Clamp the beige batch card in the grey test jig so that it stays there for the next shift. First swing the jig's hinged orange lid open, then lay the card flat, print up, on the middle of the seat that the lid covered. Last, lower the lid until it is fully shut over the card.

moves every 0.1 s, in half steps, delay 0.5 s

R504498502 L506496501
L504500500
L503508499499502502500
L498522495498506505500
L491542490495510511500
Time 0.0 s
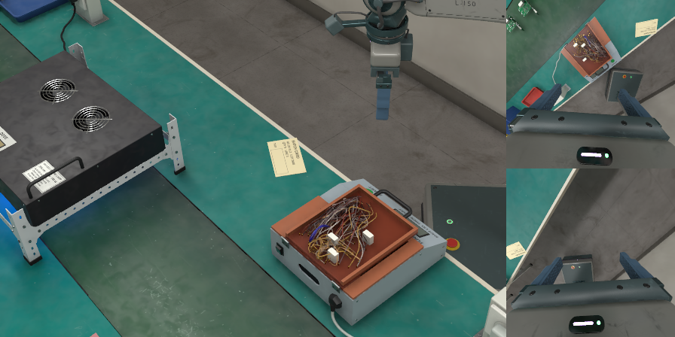C544 R494769733500600500511500599110e577747724 L543731533500600500511500599110e625663497

L484562487493514516500
L480580485489516519500
L478592486488518523500e506600492
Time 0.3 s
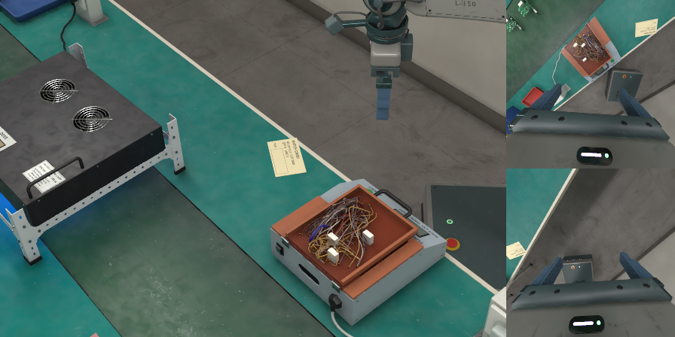C544 R494769733500600500511500599110e577747724 L543731533500600500511500599110e625663497

L476600490486520527500e512616498
L476604496485522529500e519642502
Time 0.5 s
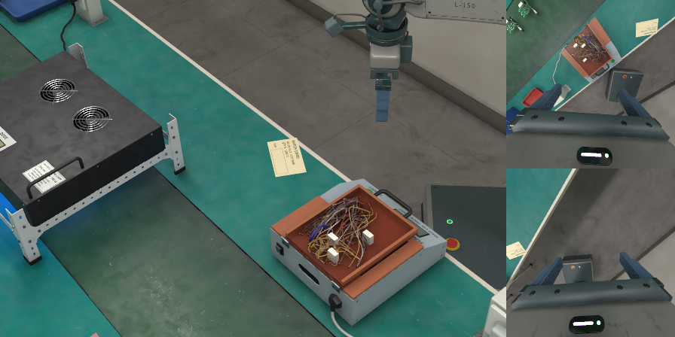C544 R494769733500600500511500599110e577747724 L542733532500600499512501599110e625664497

L475604502485522530500e526648511
L477600507482522531500
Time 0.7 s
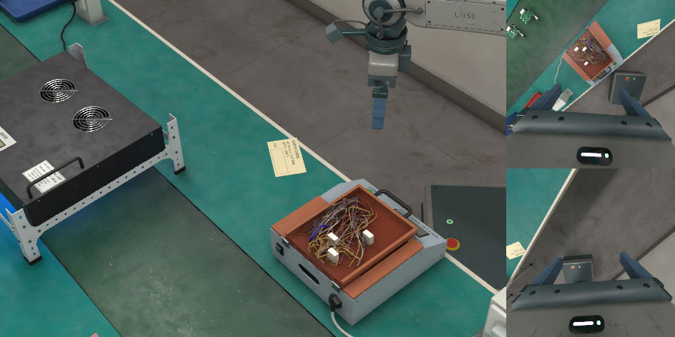C544 R494769733500600500511500599110e577748724 L541737531496600498516503599110e626671496

L479592513482520531500
L481582518482518531500
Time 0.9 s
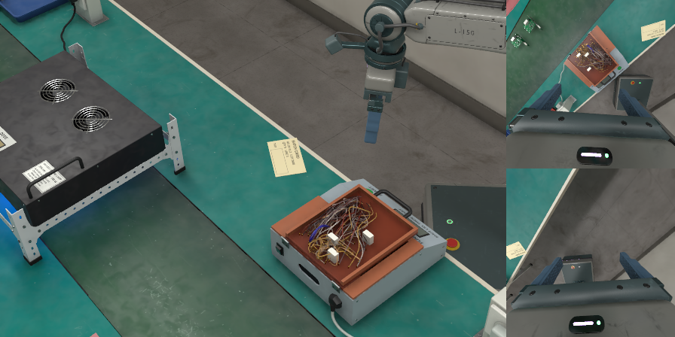C544 R494769733500600500511500599110e577747724 L538745530490599495520507598110e626678495

L486570522484516528500
L490556522484512526500
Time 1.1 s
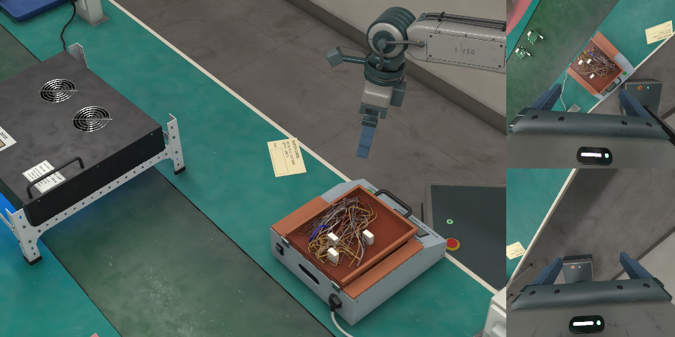C544 R494769733500600500511500599110e578747724 L536754529481598492526512596110e628688495

L496542520487510520500
L497530516488506517500
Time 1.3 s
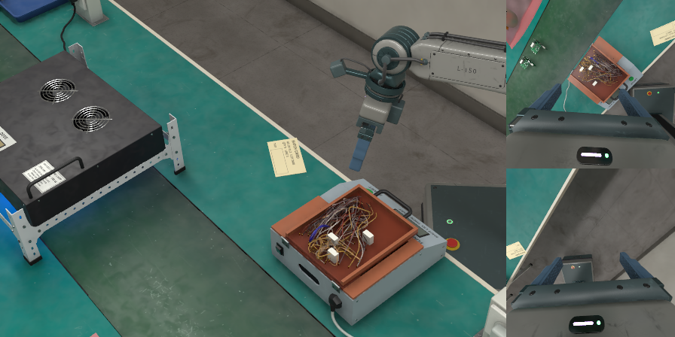C544 R494769733500600500511500599110e577748724 L534763529473596489530519593110e630700496

L499518513491504511500
L500510509
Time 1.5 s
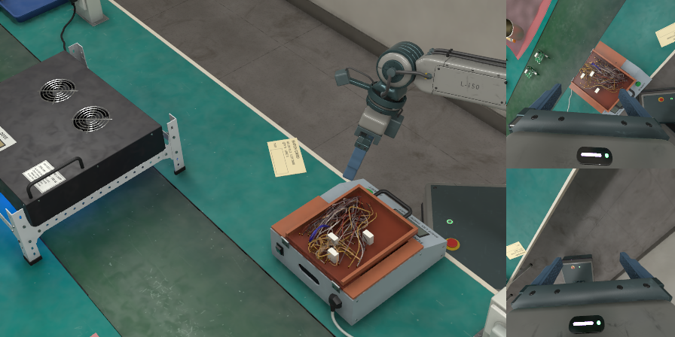C544 R494769733500600500511500599110e577748724 L532771530464592486534527590110e633712498

hold
hold
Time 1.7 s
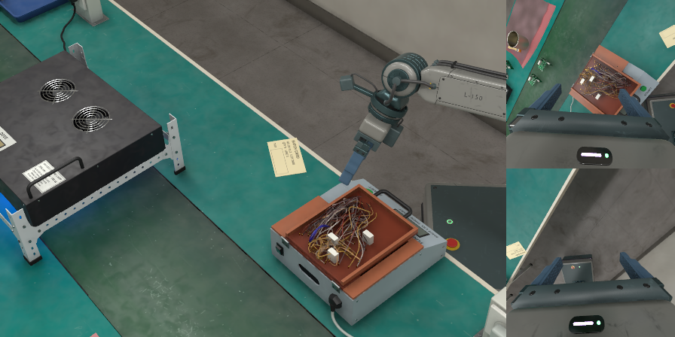C544 R494769733500600500511500599110e577748724 L530776532456588484535533588110e636722502

hold
hold
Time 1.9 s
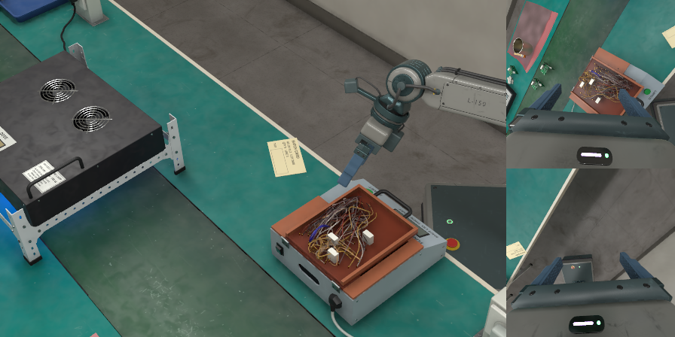C544 R494769733500600500511500599110e577748724 L530780533451585482535538585110e638727504

hold
L504494502
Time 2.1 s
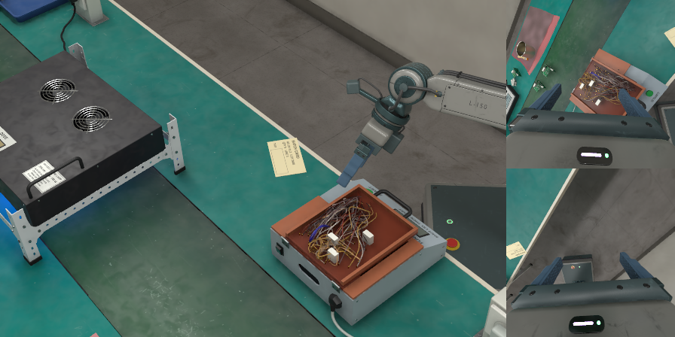C544 R494769733500600500511500599110e577748724 L530781534449584480535541584110e639731506

L505492502
hold
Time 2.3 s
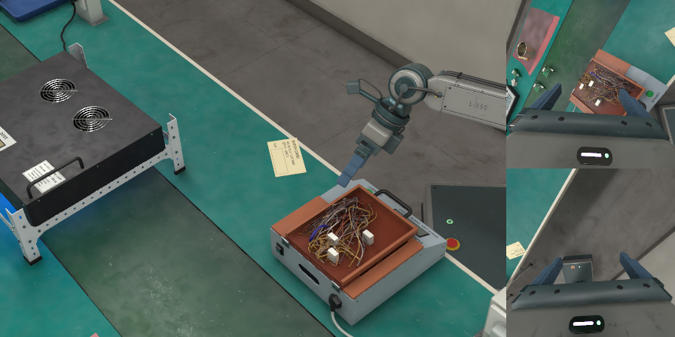C544 R494769733500600500511500599110e577748724 L530781534449584480535541584110e640732506

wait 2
L510502507497502501495
L519508511492502503481
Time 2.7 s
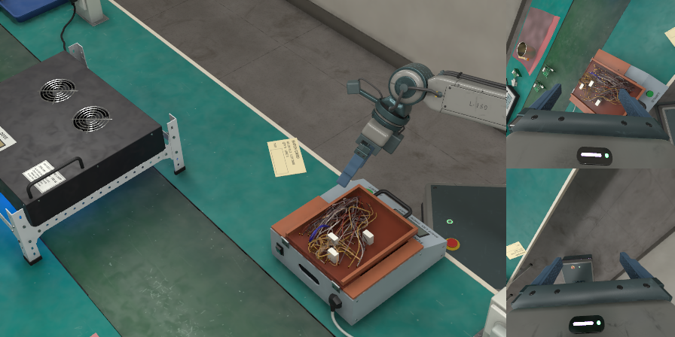C544 R494769733500600500511500599110e577748724 L530781534449584480535541584110e640732506

L534520521483504504500
L551532533475506507462
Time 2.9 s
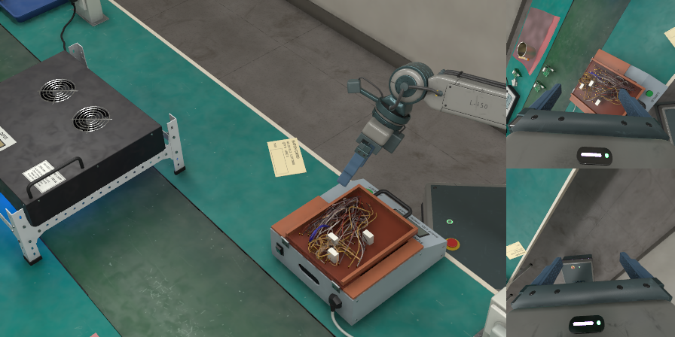C544 R494769733500600500511500599110e577748724 L530781535449584480535541584110e640731506

L566542544468510508500
L578550551461512509474
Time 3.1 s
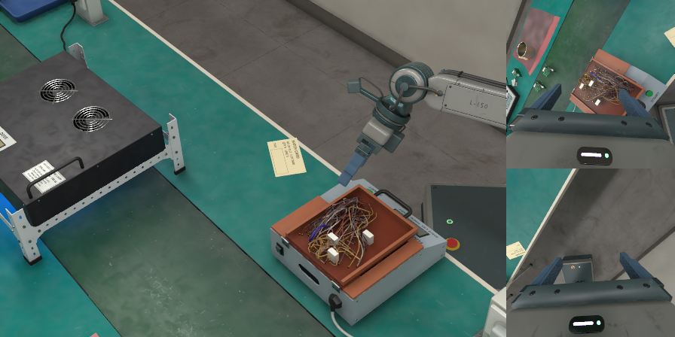C544 R494769733500600500511500599110e577748724 L530781535449584480535541584110e640731506

L587554555458512510500
L592558560456510511481
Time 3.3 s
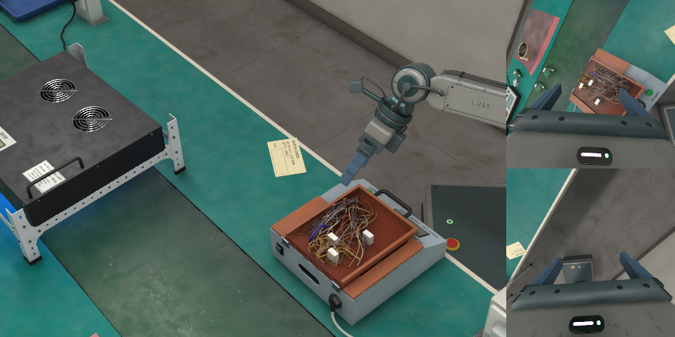C544 R494769733500600500511500599110e577748724 L531782535448583479535543583109e640732506

L592558560456510511500
L588560558455510509500
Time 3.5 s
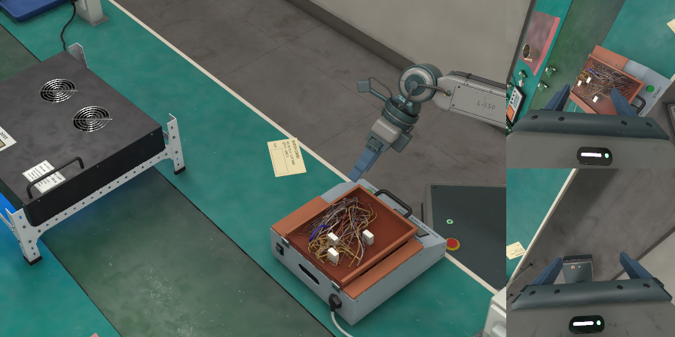C544 R494769733500600500511500599110e577748724 L535785538446580474536550579072e644737509

L583564554455510509500
L574568550456510507500
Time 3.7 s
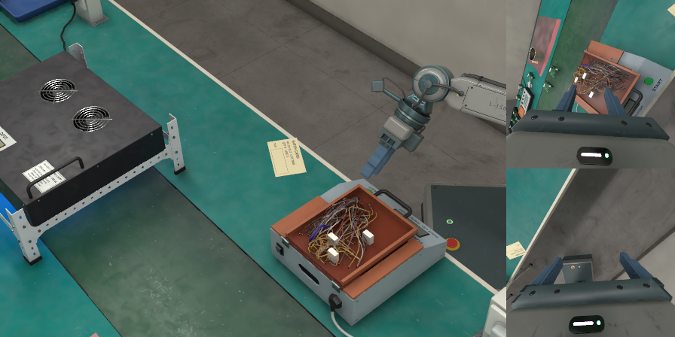C544 R494769733500600500511500599110e577748724 L542790542443575467538559571052e651746516

L552570536460510507500
L529566519467510505500
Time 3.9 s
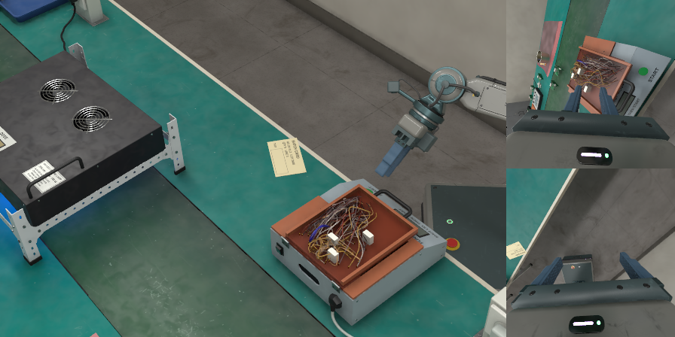C544 R494769733500600500511500599110e577748724 L549795547440569460538569562033e662757528

L505552502
L491534490
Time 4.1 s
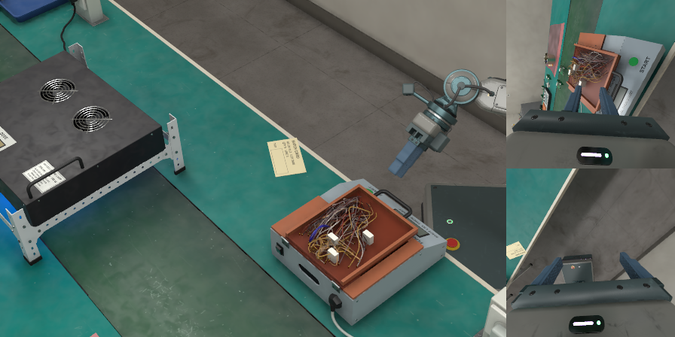C544 R494769733500600500511500599110e577748724 L556800552437562454538577552033e674765544

L490516489497500501500
hold
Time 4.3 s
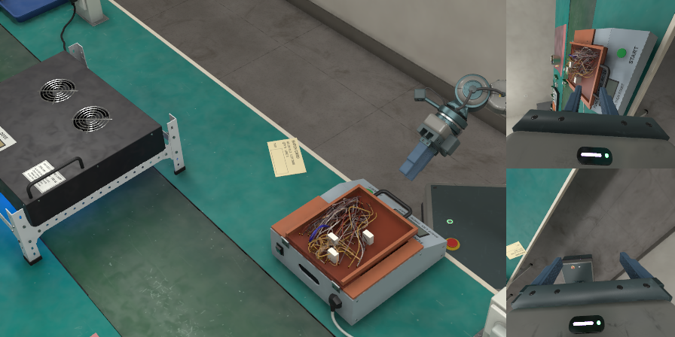C544 R494769733500600500511500599110e577747724 L562806556434555448537583541033e684769559

R502496501 L499498497
hold
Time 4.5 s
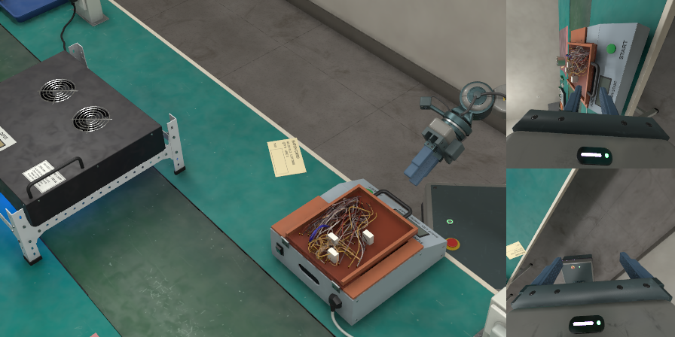C544 R494769734500600500511500599110e577747724 L565812558432549445537587532033e689770570

L502496501
hold
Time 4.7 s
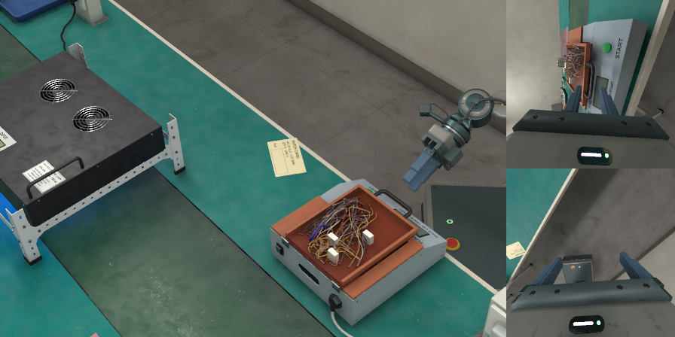C544 R494769733500600500511500599110e577747724 L564814557431547445537588529033e689771571

hold
hold
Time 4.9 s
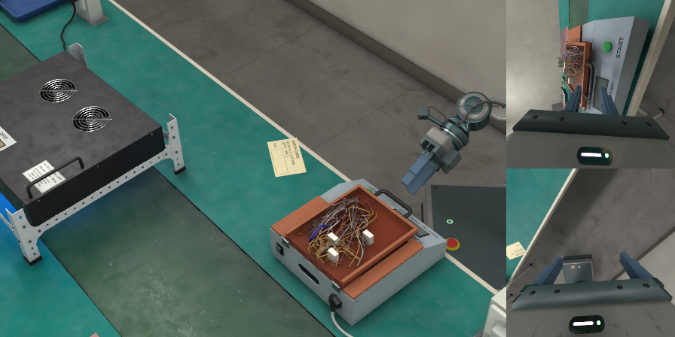C544 R493769733500600500511500599110e577747724 L563815556431547445537588529033e688771571

L500500500
hold
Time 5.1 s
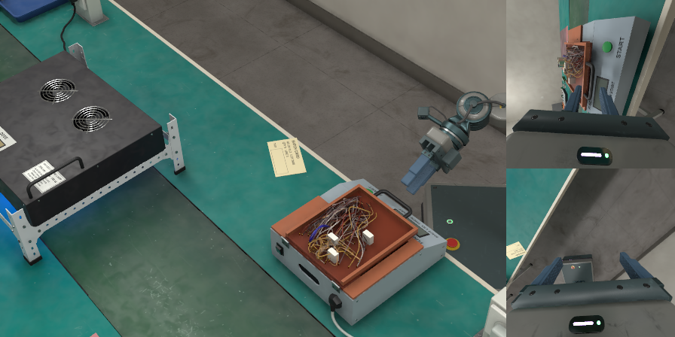C544 R494769733500600500511500599110e577747724 L563815556431547445537588529033e688771571

hold
hold
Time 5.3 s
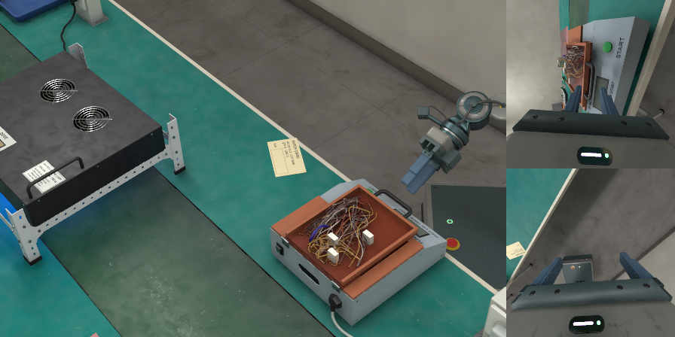C544 R494769733500600500511500599110e577747724 L563815556431547445537588529033e688771571

L495502496
L490506489
L475514478
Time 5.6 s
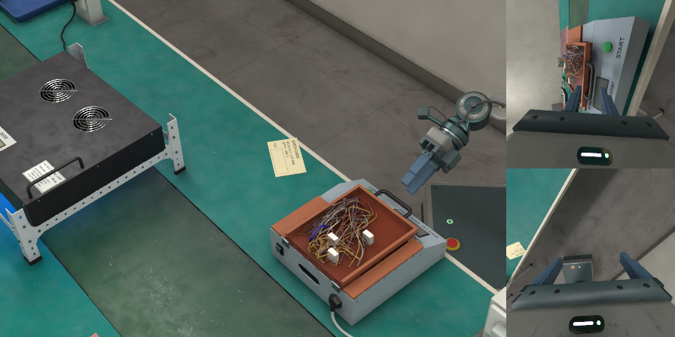C544 R493769733500600500511500599110e577747724 L563815556431547445537588529033e688771571

L466520472
L463522471
L469520476500500500475
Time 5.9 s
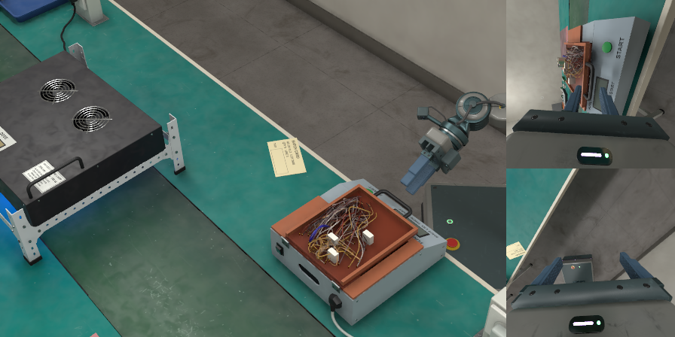C544 R494769733500600500511500599110e577747724 L563815556431547445537588529033e688771571

L481512483
L491504492
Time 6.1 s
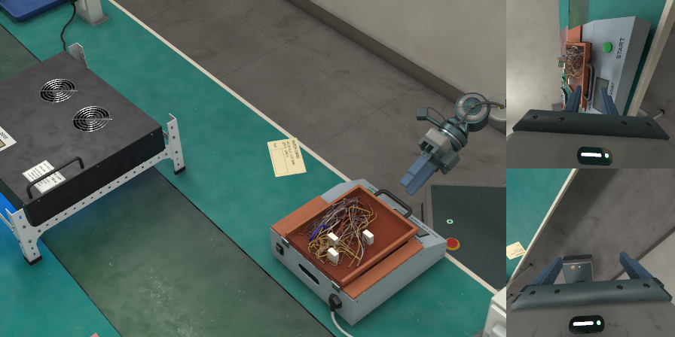C544 R494769733500600500511500599110e577747724 L562816555431547445537588529033e687771570

hold
hold
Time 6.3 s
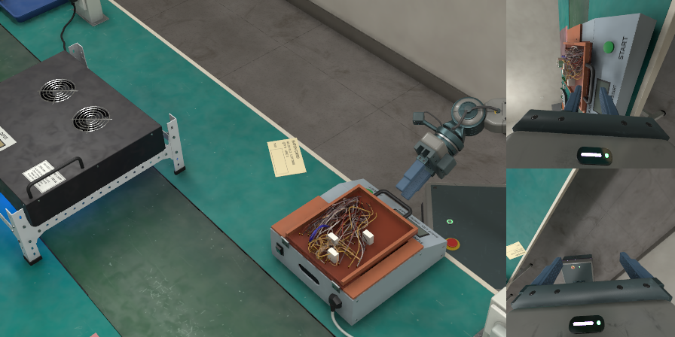C544 R494769733500600500511500599110e577747724 L559817553431547445537588529033e684772568

L500496500500500500497
hold
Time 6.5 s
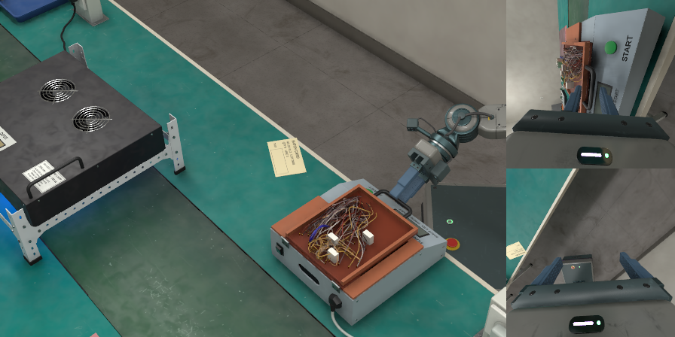C544 R493769733500600500511500599110e577747724 L556820551431547445537588529033e681773566

hold
hold
